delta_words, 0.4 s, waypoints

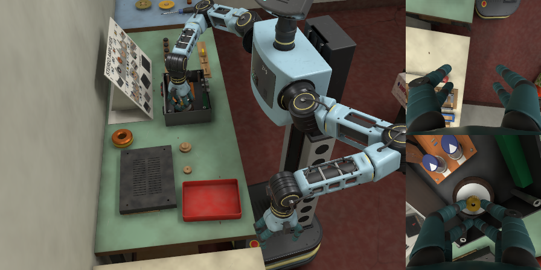R -135 1139 1242, 0 100 0, 88 0 -48, 20, tips 18 -18 131, 19 18 131, -19 8 127, -19 -7 127. L 167 1029 572, 0 100 0, 97 0 24, 76, tips 19 46 131, 19 -46 131, -19 -46 131, -19 46 132. Base. Camera 2030, -3 73 68, 100 4 0

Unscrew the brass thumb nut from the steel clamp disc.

R right 20 up 1 ccw 63 close 15t501509497i499486495m500499500r500501500 L right 0 close 1t500499499i500500500m500500500r500500500 B500500500
